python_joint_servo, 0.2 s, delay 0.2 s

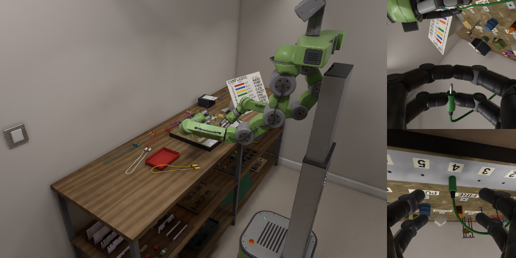R joints -25 -35 53 84 10 -75 -52, 507 -45 90, 63 11 -77, -16 99 1, 67, tips 19 -41 147, 18 42 147, -18 41 147, -18 -41 147. L joints 19 5 30 61 125 -124 -93, 550 100 214, 17 -97 -16, 74 24 -63, 0, tips 18 6 130, 18 -4 130, -18 -11 128, -18 11 128. Torso joints 820. Base. Camera -244 1390 921, 50 -73 -47, -83 -56 0
right.servo_j([-0.437, -0.612, 0.923, 1.460, 0.174, -1.302, -0.903])
right.gripper.move(0.067)
right.move_thumb(0.019, -0.041, 0.147)
right.move_index(0.018, 0.042, 0.147)
right.move_middle(-0.018, 0.041, 0.147)
right.move_ring(-0.018, -0.041, 0.147)
left.servo_j([0.331, 0.089, 0.521, 1.063, 2.173, -2.161, -1.615])
left.gripper.move(0.000)
left.move_thumb(0.018, 0.006, 0.130)
left.move_index(0.018, -0.004, 0.130)
left.move_middle(-0.018, -0.011, 0.128)
left.move_ring(-0.018, 0.011, 0.128)
torso.move(0.820)
base.move(0.000, 0.000, 0.000)

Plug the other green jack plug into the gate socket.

right.servo_j([-0.465, -0.744, 1.008, 1.596, 0.204, -1.418, -0.853])
right.gripper.move(0.070)
right.move_thumb(0.019, -0.043, 0.147)
right.move_index(0.018, 0.044, 0.147)
right.move_middle(-0.018, 0.043, 0.146)
right.move_ring(-0.018, -0.043, 0.146)
left.servo_j([0.331, 0.091, 0.520, 1.061, 2.172, -2.160, -1.617])
left.move_thumb(0.018, 0.000, 0.126)
left.move_index(0.018, 0.007, 0.123)
left.move_middle(-0.018, -0.003, 0.124)
left.move_ring(-0.018, 0.003, 0.124)
